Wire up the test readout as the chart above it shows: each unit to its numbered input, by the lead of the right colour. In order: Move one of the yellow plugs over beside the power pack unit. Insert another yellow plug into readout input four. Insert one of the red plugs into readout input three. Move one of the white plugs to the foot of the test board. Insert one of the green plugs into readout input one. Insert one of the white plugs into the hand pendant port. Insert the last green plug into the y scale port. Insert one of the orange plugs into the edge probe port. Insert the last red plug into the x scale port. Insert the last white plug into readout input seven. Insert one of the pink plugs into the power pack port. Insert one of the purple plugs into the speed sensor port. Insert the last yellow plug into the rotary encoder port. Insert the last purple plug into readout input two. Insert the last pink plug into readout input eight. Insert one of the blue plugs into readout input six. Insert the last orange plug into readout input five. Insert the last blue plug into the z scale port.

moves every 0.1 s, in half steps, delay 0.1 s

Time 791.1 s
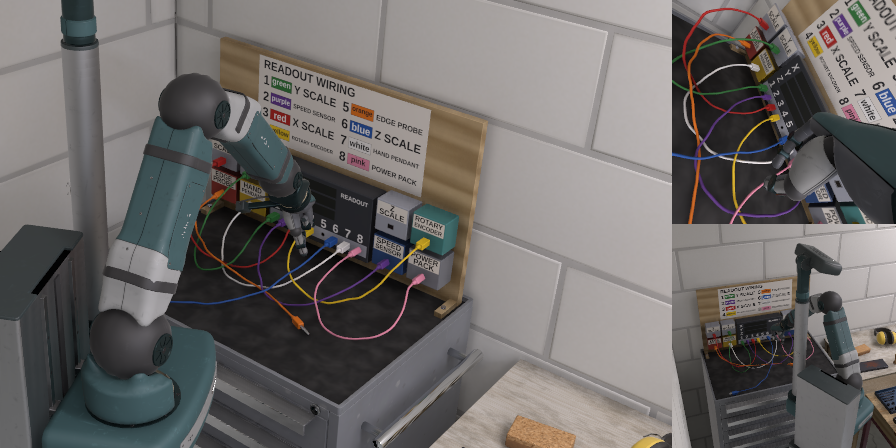C529 R504752682519598502523494597006t515520624i520543618m505540564e461646591

R505508476503528521500
R505508478505528521500
R503510478505530521500
R503512476503530521500
R505514476503530521500
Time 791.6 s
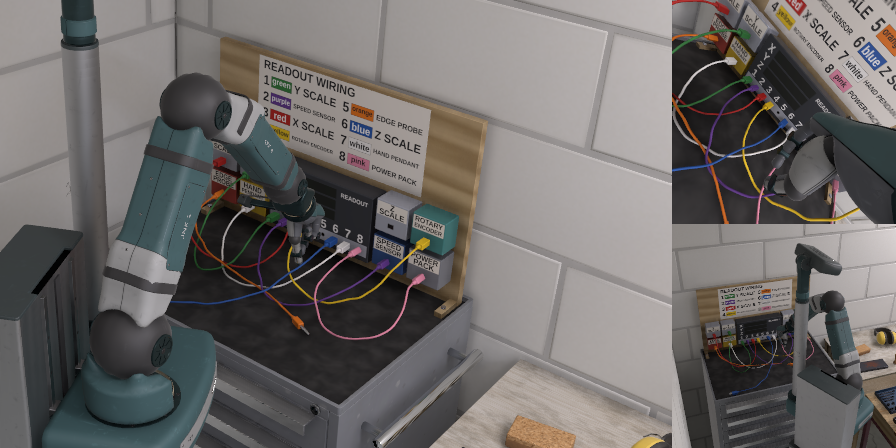C529 R504755676499600503549497587006t515520624i520543618m505540564e462645589

R505514476504530519500
R503516476506530519500
R503518476506530519500
R503518476504530519500
R503520474504530519500
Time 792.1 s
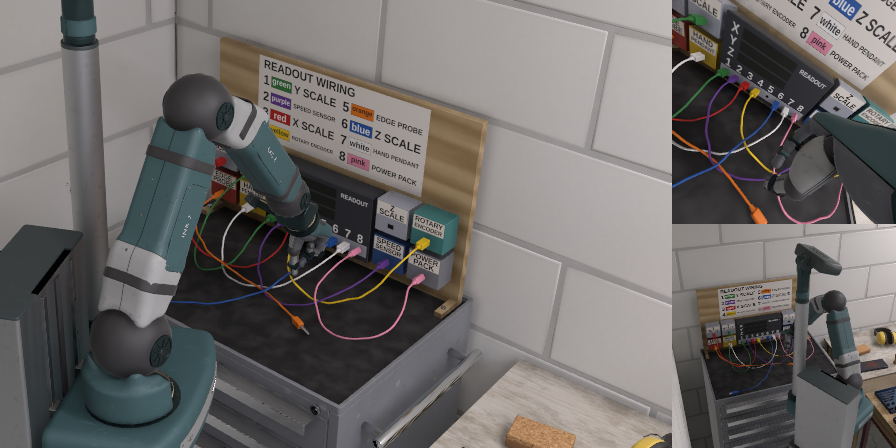C529 R504759670481598511574506567006t515520624i520543618m505540564e463645588

R501522474504530519500
R501526472504530519500
R503534472504530519500
R504548470502530516500
R503552474502526514500
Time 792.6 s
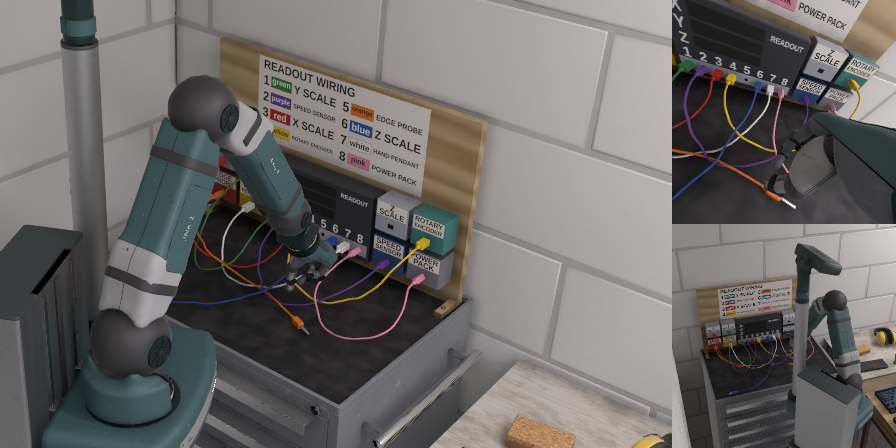C529 R504767664470593521587517547006t515520624i520543618m505540564e466647589

R500544480503520510500
R502526486501512506500
hold
hold
R500500498500500500500
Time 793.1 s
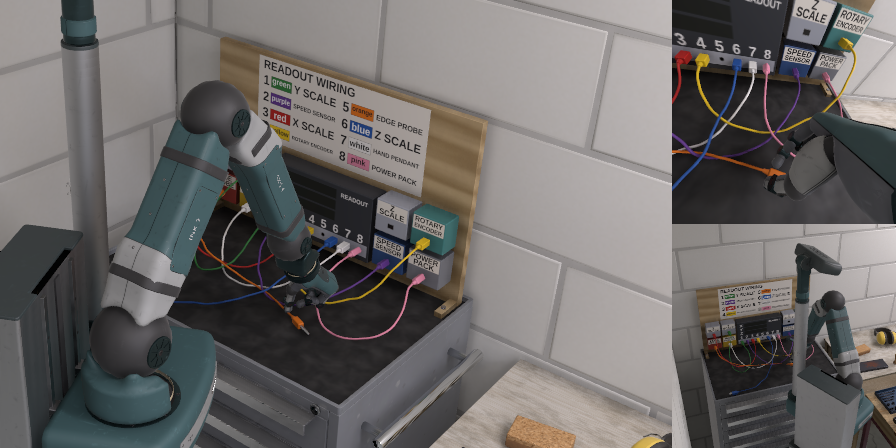C529 R504774660467591526591523536006t515520624i520543618m505540564e469649591

hold
R500500500t501490500i500503502
hold
hold
Rt500495500i500502501
Ri500501501
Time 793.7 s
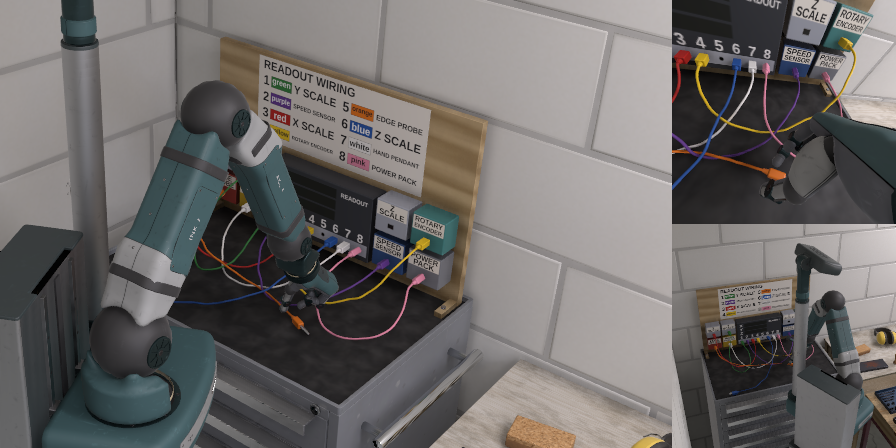C529 R504774660467591526591523536020t515509624i520548621m505540564e469649592

Ri500501501
Ri500501501
Ri500501501
Ri500501501
Ri500502501
hold
Ri500501501
Rt500501500
R500502500
R502508502
R504514502
R504516502
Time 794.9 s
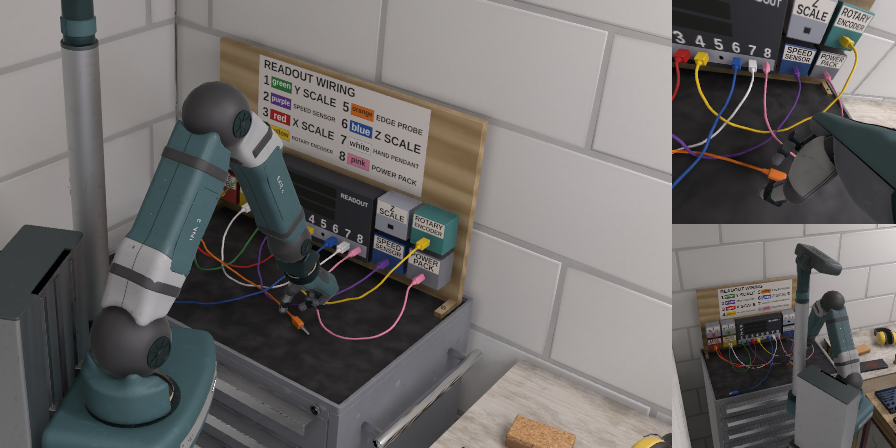C529 R505776661467591526591523536020t515509624i520550623m505540564e470650593

R502516500
R500514500
R500514500
R500516500
R500512500
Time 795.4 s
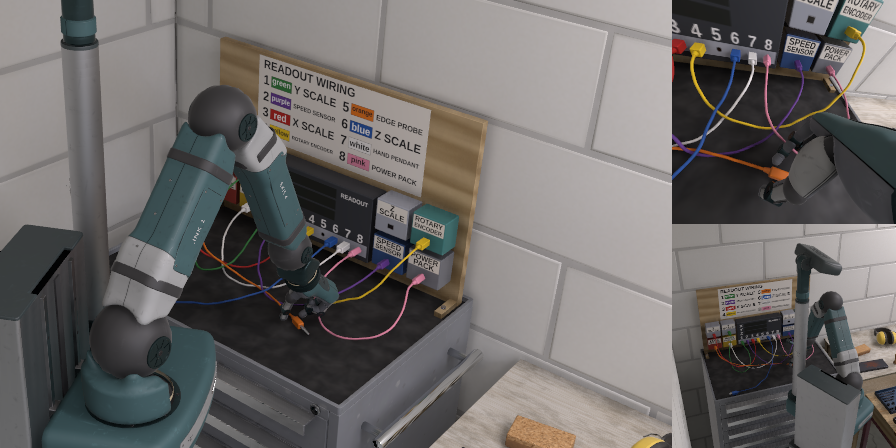C529 R505781661467591526591523536020t515509624i520550623m505540564e471652595

hold
hold
hold
R501500494
R501498492
R501498494
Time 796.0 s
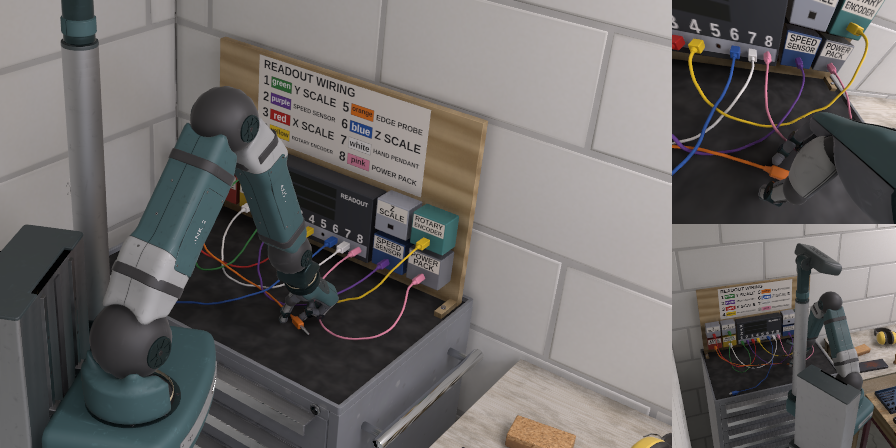C529 R505781660467591526591523535020t515509624i520550623m505540564e472652595

hold
R500500500500500500500
hold
Rt499512500i500498499
Rt497509501
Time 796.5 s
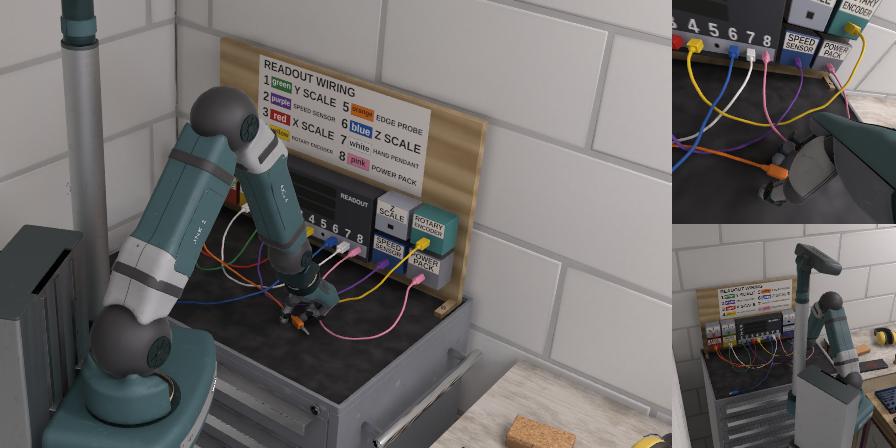C529 R505781660467591526591523535018t515512625i520549623m505540564e472652595

Rt498508501i500498499
Rt499508500i500499499
Rt501510500
Rt501510500
Rt501509500
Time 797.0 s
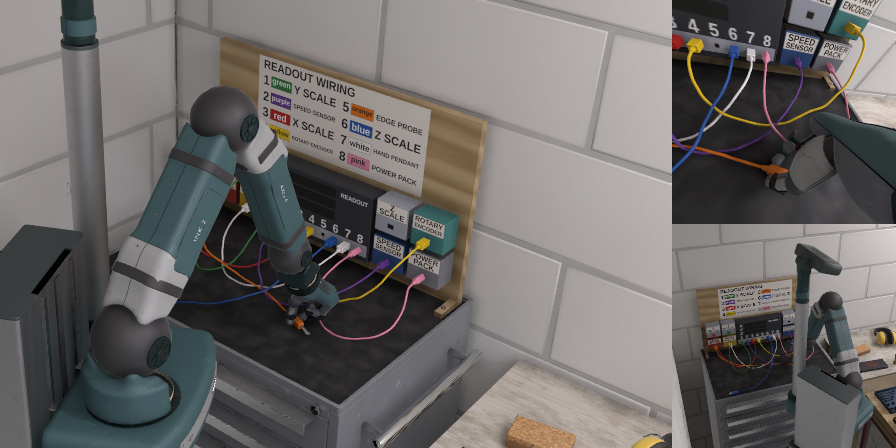C529 R505781660467591526591523535004t513525626i521549622m505540564e472652595

Rt501511499i500498499
Rt502514498i500496498
Rt502514497i500493497
Rt502515497
Rt503515496i499492496
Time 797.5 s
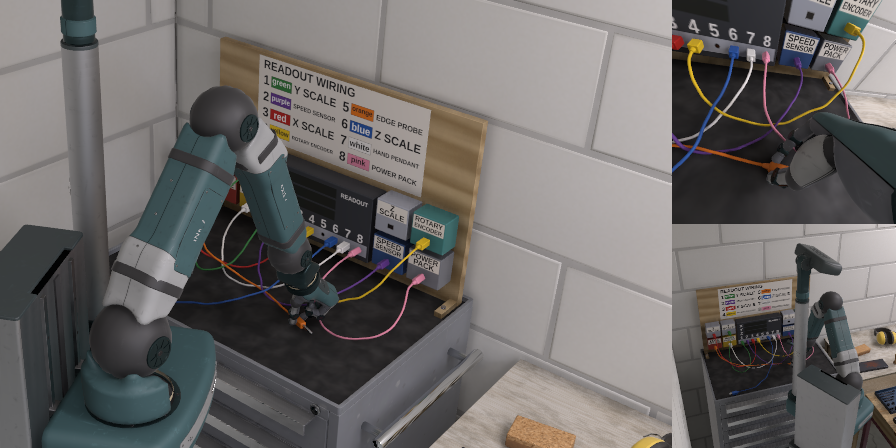C529 R505781660467591526591523535001t514529626i522551623m505540564e472652595

hold
Rt502507498i499496498
R500502500498496498500t503508498i500497499
R498502502497490496500t503508498
R496500503493484495500t503508498
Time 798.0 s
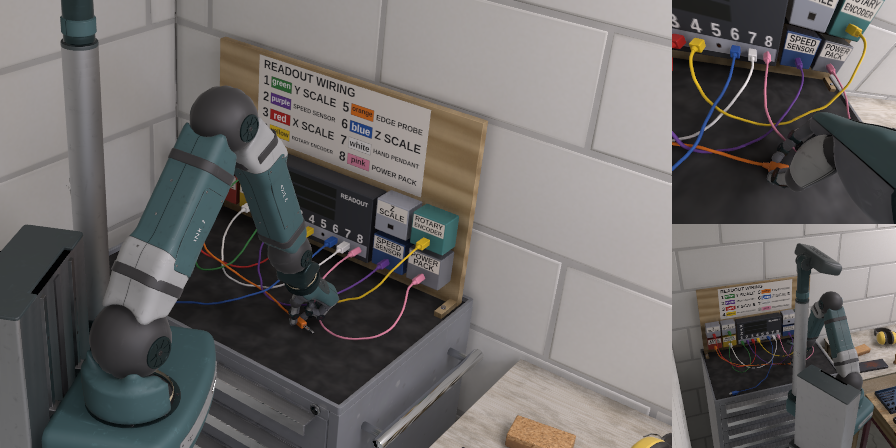C529 R505781660468592524590522538001t514530625i522552623m505540564e471652595

R493500505491478493500
R491502505491476491500
R489502505491476491500
R489502507491476491500
R489502507493476491500
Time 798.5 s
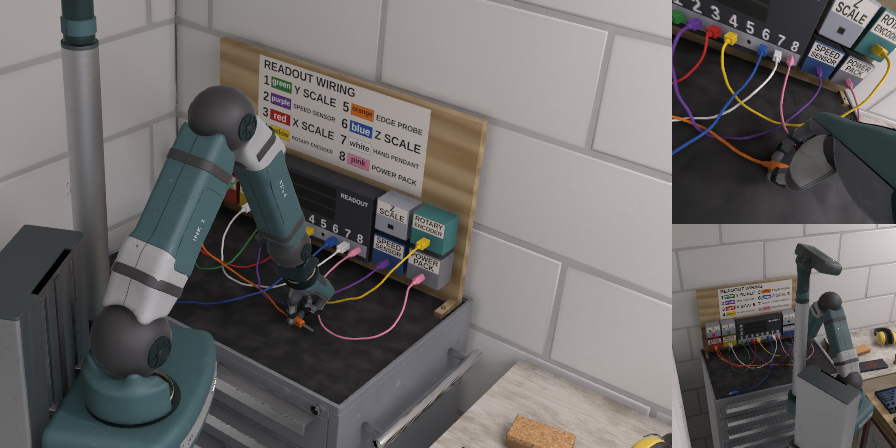C529 R503781661471595509581519555001t515530625i522552623m505540564e471652596

R487502506493476491500
R487500504493474491500
R487500504493474491500
R487502506493474491500
R487502506495476491500
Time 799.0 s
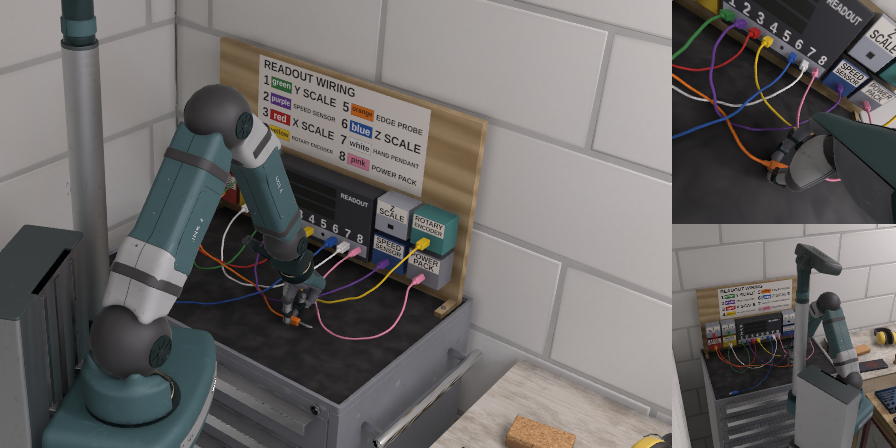C529 R500780662479598497568517572001t515530625i522553623m505540564e469652597

R485502504495476489500
R486500502495474489500
R486500502495476489500
R485502504497476490500
R485502504497476490500
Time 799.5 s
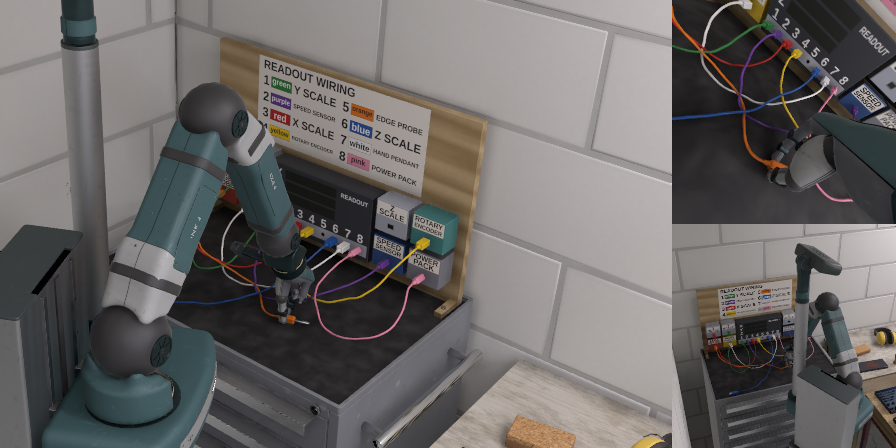C529 R497780663490599490551513585001t515530625i522553624m505540564e467652598

R490502503497480492500
R492502501499486494500
hold
hold
R498502500500500500500
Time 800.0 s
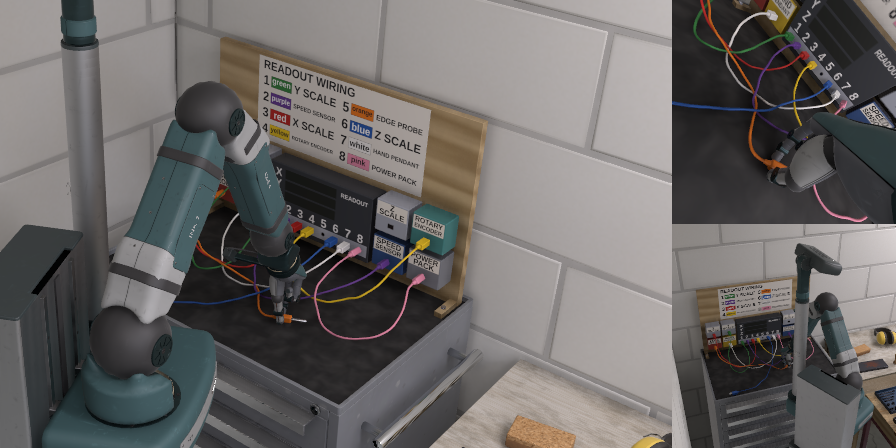C529 R496780663497599488543512590001t515530625i522553624m505540564e466652598

hold
R500502500500498500500
R498502500500496498500
R494502499500492496500
R492500501499486492500
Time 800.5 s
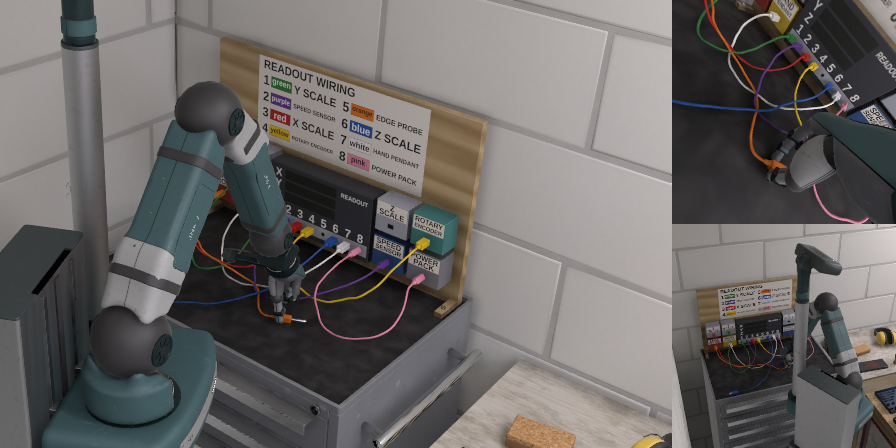C529 R495780663500599488539511592001t515530625i522553624m505540564e466651598

R490500501499482490500
R490500501501482488500
R490502499501482488500
R490502499499480488500
R488500501499480488500
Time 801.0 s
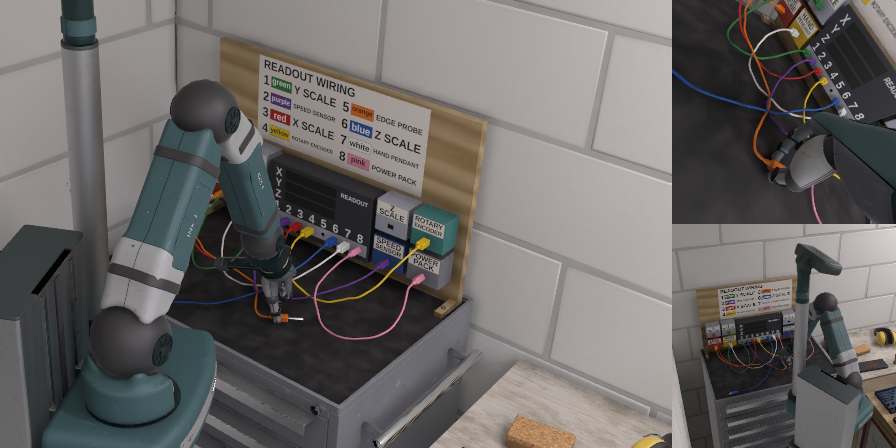C529 R493780663513599490522507597001t515531625i522553624m505540564e464651598

R488500501501482488500
R490500501501482488500
R490502501502482486500
R490502501504482486500
R492502501504482486500
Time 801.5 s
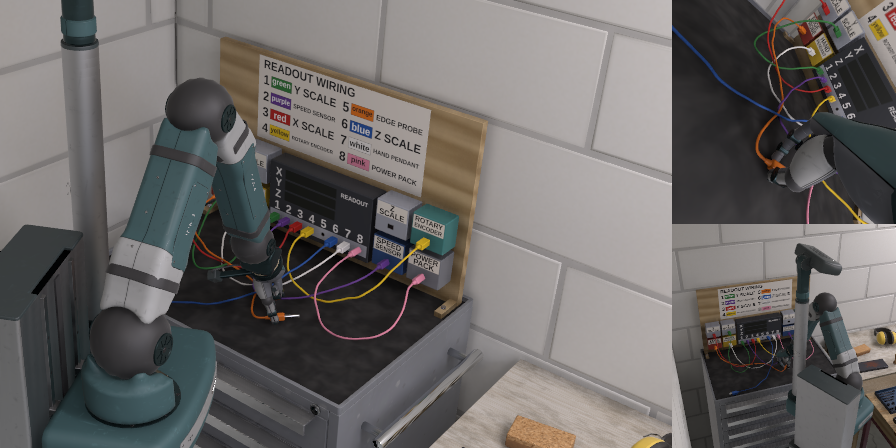C529 R491780664526596495506503600001t515530625i522553624m505540564e463650598

R494502499504482486500
R494502497504484486500
R494502497504484486500
R496502498506484485500
R496502498506484485500
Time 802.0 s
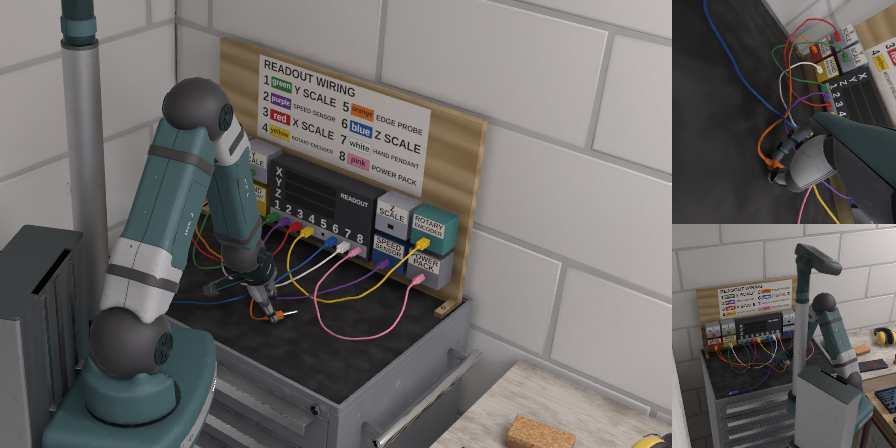C529 R490780664538592503492500600001t515531625i522553624m505540564e462650598

R496502498506486485500
R496502498508486485500
R496504498508486483500
R496504498508488483500
R496504498508490487500
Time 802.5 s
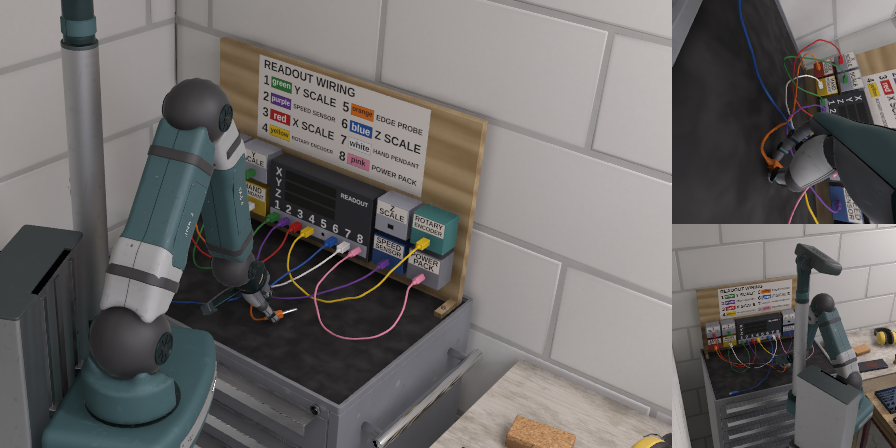C529 R490780664551585515479495598001t515531625i522553624m505540564e462652600

R498502498505494491500
R500502498
hold
hold
R500502500500500500500t500507498
Rt499507498
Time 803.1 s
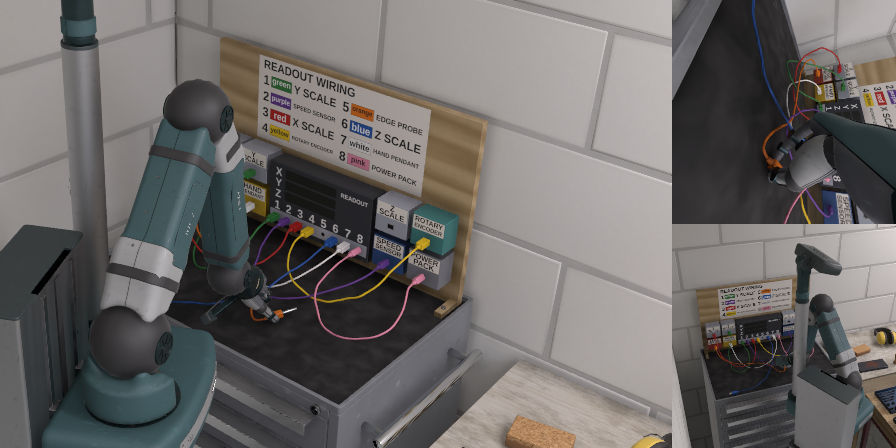C529 R490780663554582519476493597001t515531625i522554624m505540564e462652601

hold
Rt499507498
R500502498
Rt501507499
hold
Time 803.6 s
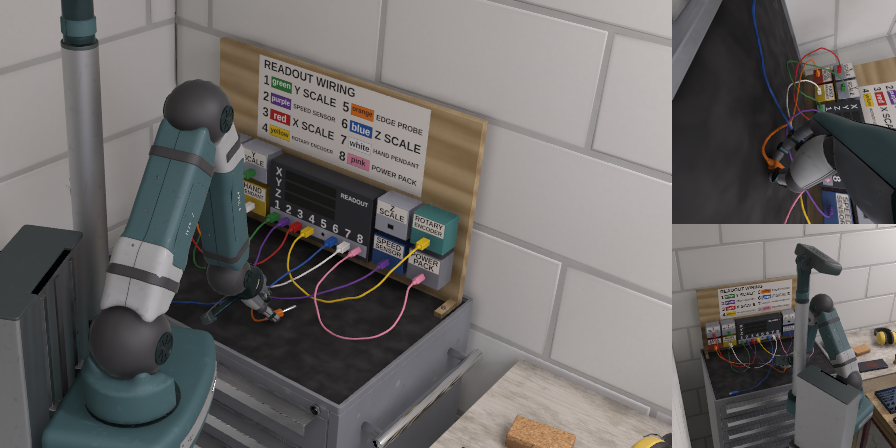C529 R490780663554582519476493597000t513531625i522554624m505540564e462652601

hold
R500492500498500500500
R500482502498498500500
R498468504496496498500
R497462506494496497500
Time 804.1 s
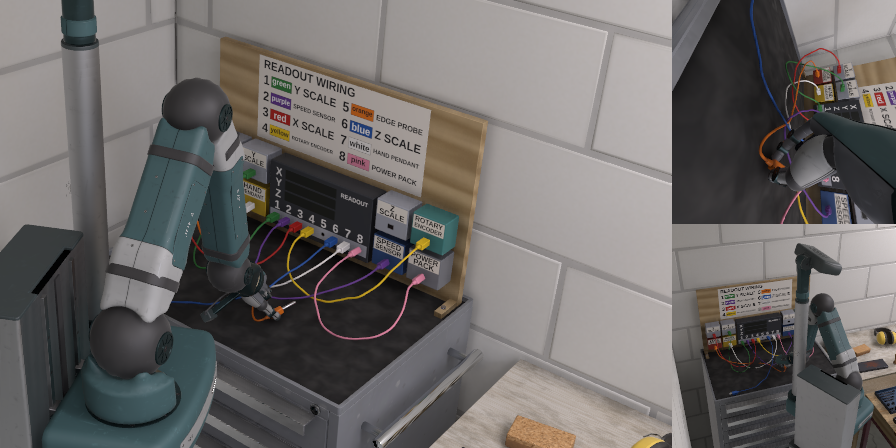C529 R490777664554582518475495597000t513532625i523554624m505540564e460650597

R499458510492496499500
R501458512492494497500
R502458516491492495500
R502462518490492497500
R501464522488490497500
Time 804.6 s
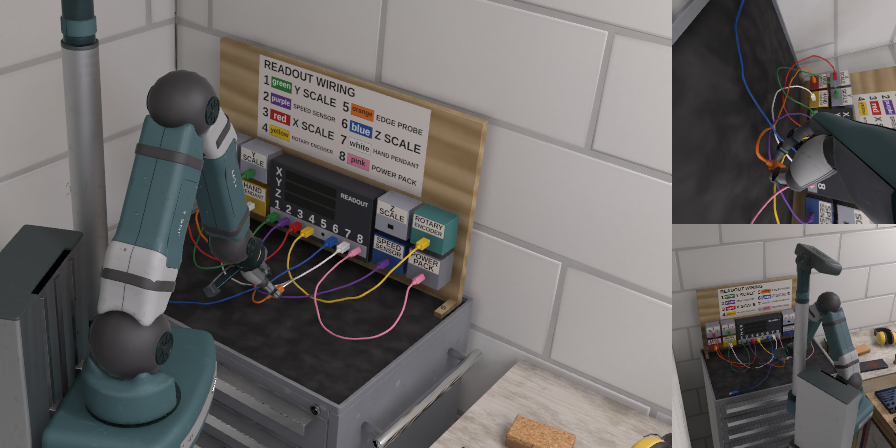C529 R490766667556582516469503595000t513532625i523554624m505540564e456644589

R503468527487488494500
R504474531487488494500
R504480533487486494500
R504484535485486494500
R504488535485486494500
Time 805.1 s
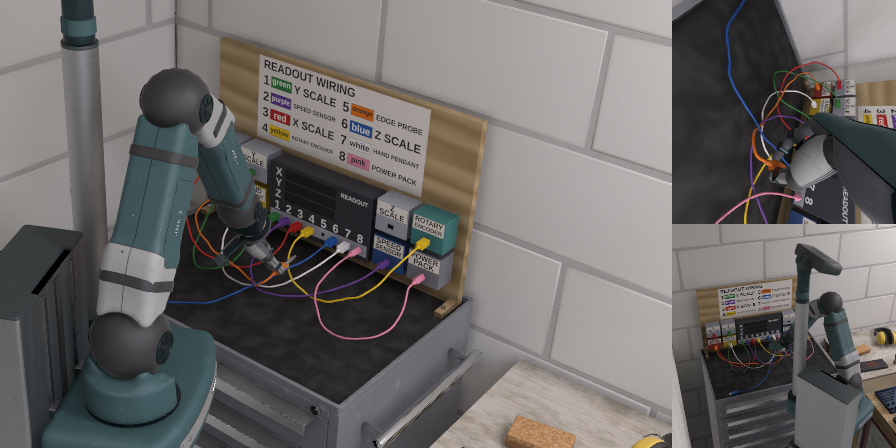C529 R491759675558580512459516590000t513532625i523554624m505540564e455644589

R506490535487486494500
R506492535487484494500
R505494537487484494500
R507494539487484494500
R509494541486486496500
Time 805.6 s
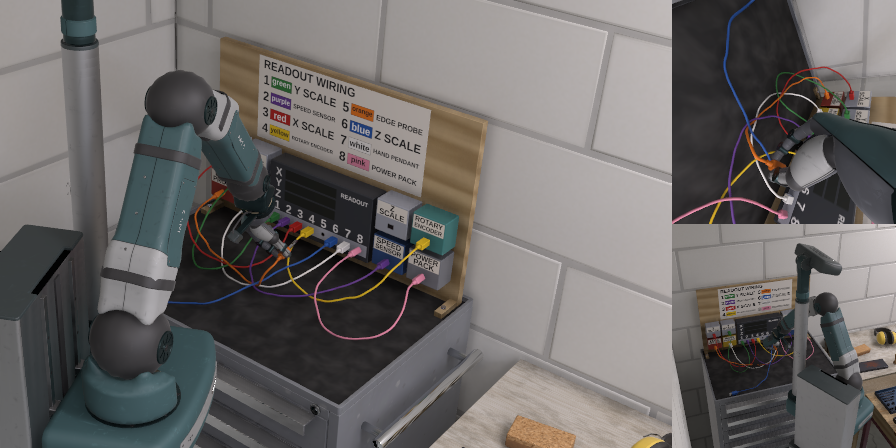C529 R493756684562578509449531580000t513532625i523554624m505540564e457648595

R511496542488488497500
R513498540490490497500
R515500538492492497500
R517502538496494498500
R520506537496496498500
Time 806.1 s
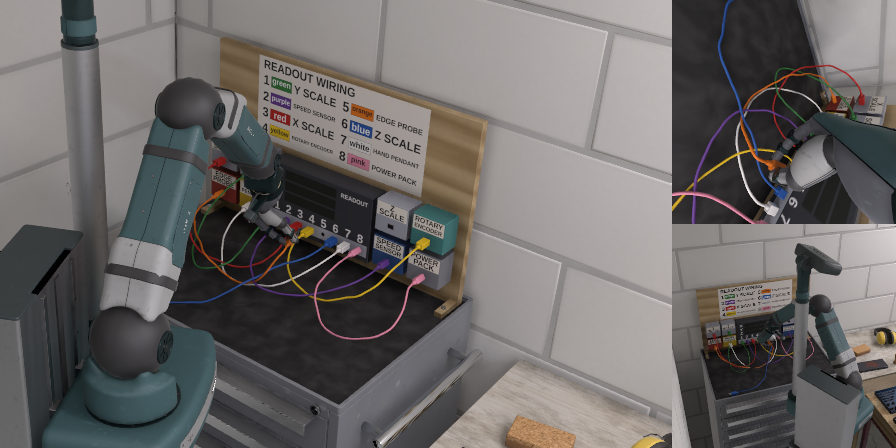C529 R496756695563577508442540571000t513532625i523554624m505540564e459654604

R520510535
R520514535498498498500
R518520530498498498500
R517524526
R512524516500500500500
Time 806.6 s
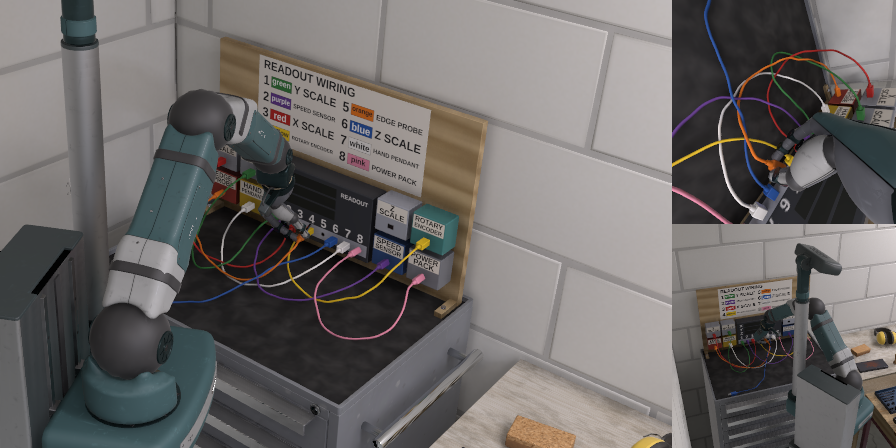C529 R502761705564576507441543569000t513532625i523554624m505540564e463662612

R505520507
R500510502
hold
hold
hold
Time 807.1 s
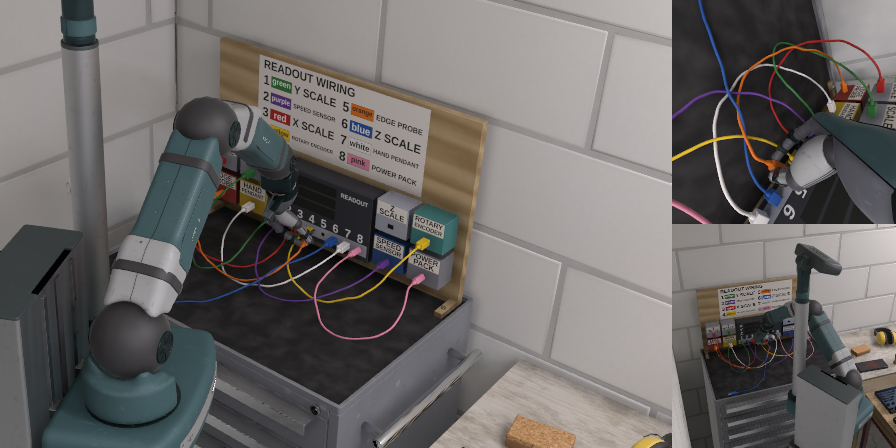C529 R503763706564576507441543569000t513532625i523554624m505540564e463664613

R502500500498502502500
R502500500498506504500
R502500502497510508500
R502500502495514509500
R503500504495516509500
R505500505497516510500
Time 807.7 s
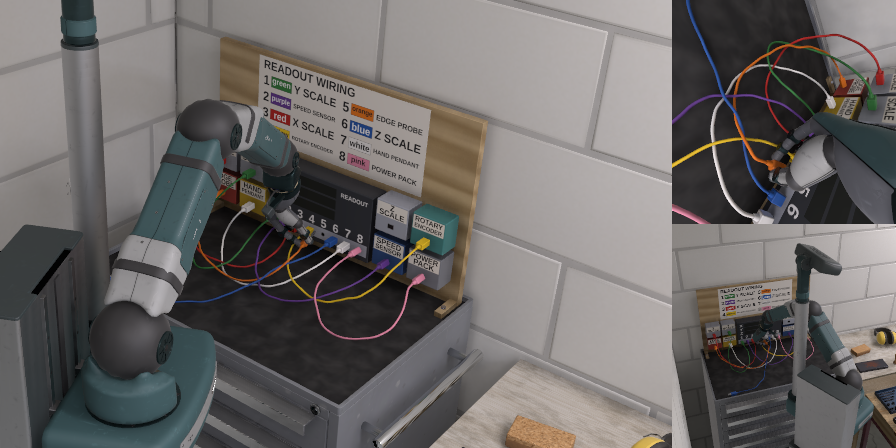C529 R503764707560580499445542572000t513532625i523554624m505540564e465667615

R506502503497516508500
R506502503497514508500
R505502505499512506500
R505502507500510504500
R503502506
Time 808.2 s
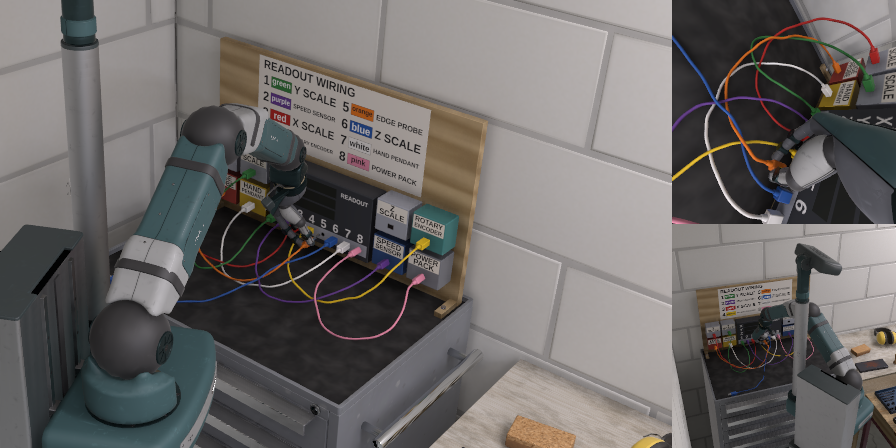C529 R504764708553584489453540578000t513532625i523554624m505540564e466670618

R503502504500502502500
R502500502500502500500
hold
hold
R502498500
R504498499
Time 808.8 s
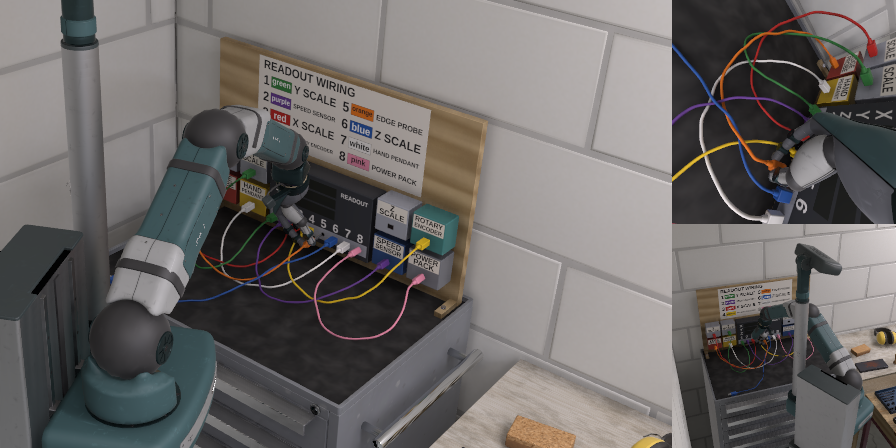C529 R505764708552584488453540579000t513532625i523554624m505540564e466671618

R504498499
hold
R502498500
R504500502
hold
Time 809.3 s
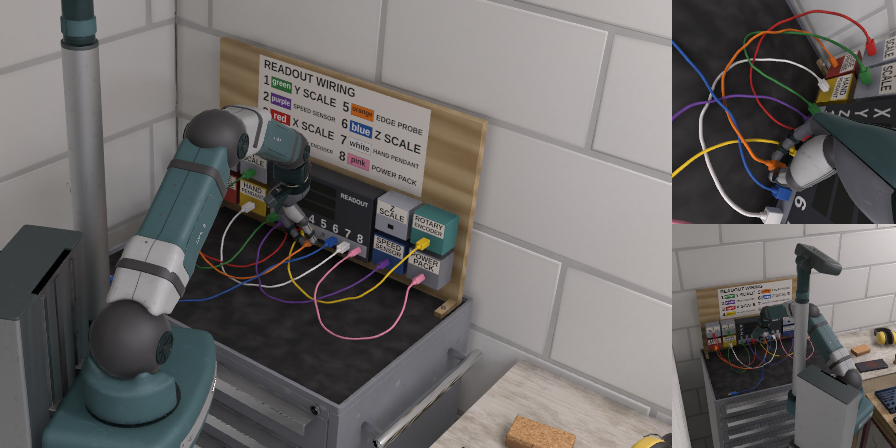C529 R506764709552584488454540579000t513532625i523554624m505540564e467671618

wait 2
R500498500
R502498502
hold
R502500502
R502500502
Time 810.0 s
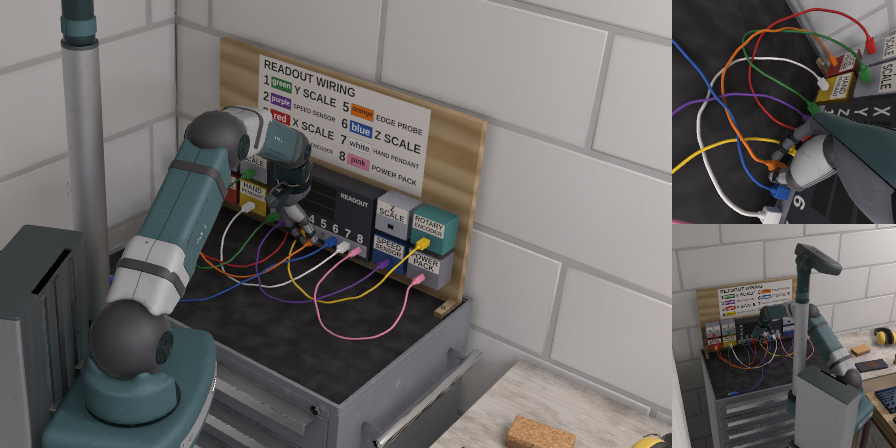C529 R506764709552584488454540579000t512532625i523554624m505540564e467672619

R501500504
hold
hold
hold
R500500500502500498500
R502500500504500499500
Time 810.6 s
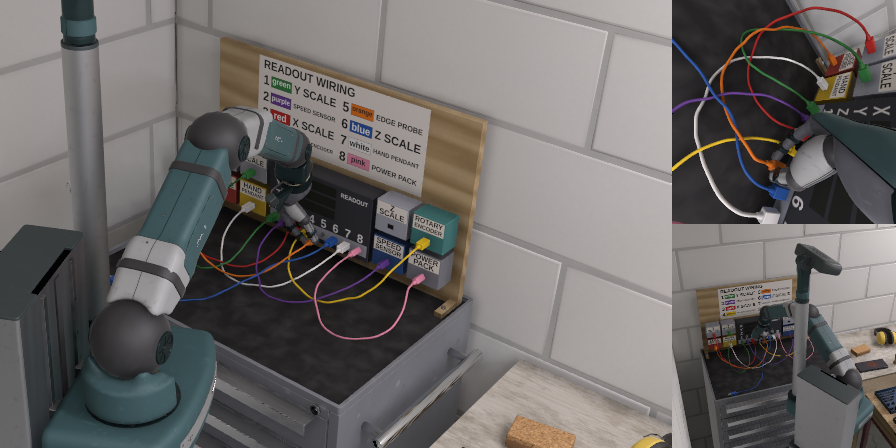C529 R506764710552584488454540579000t512532625i523554624m505540564e467672619

R502500500506498497500
R500500500509496495500
R500500498511496493500
R500500498511494493500
R500500498509494493500
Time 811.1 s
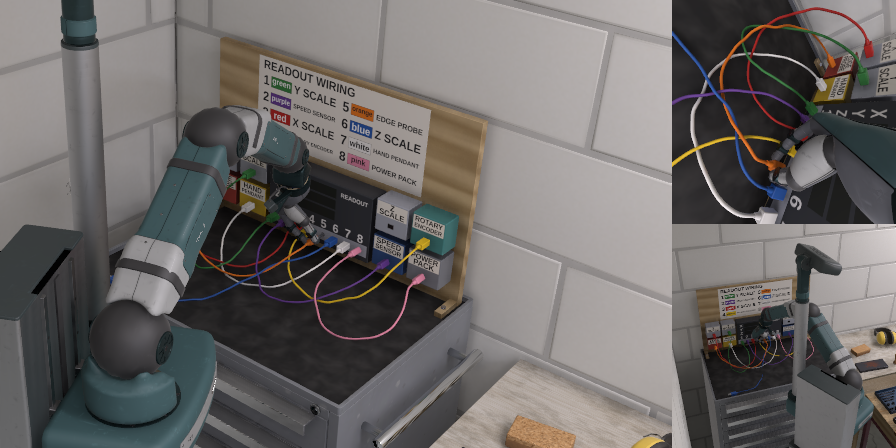C529 R506764710557582497453535581000t512532625i523554624m505540564e466669617

R498498498507494493500
R498500498507494493500
R498500498509494493500
R500500500509494493500
R500500500509494493500
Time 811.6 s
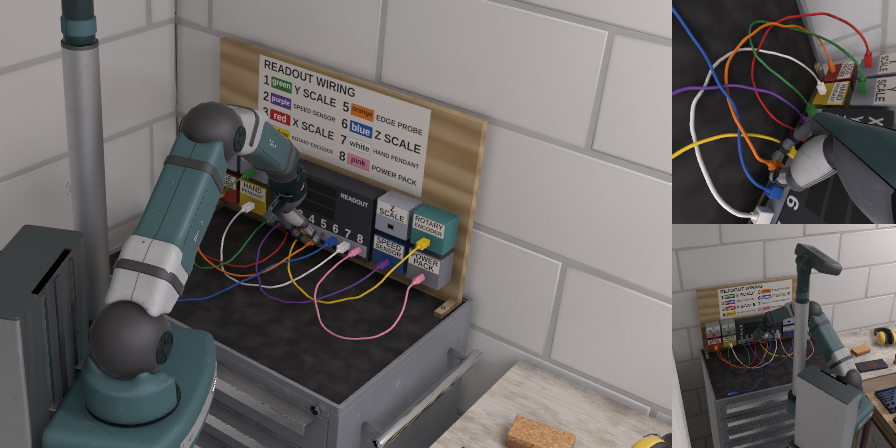C529 R506764710561579506450533581000t512532625i523554624m505540564e465666615

R500500498507494493500
R500500498507494493500
R500500500509494491500
R500502500509494491500
R500502500507494491500
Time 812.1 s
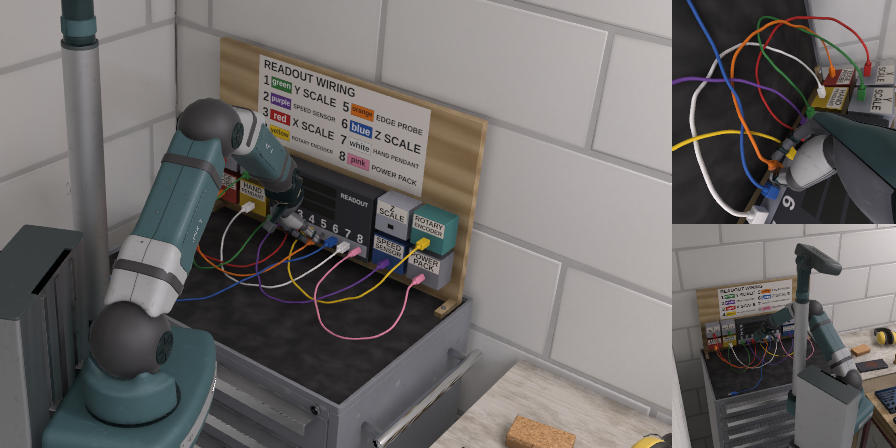C529 R506764710566573516448530580000t512532625i523553624m505540564e464664613

R500500500507494493500
R500500500505496493500
R502502498505496495500
hold
R502500500
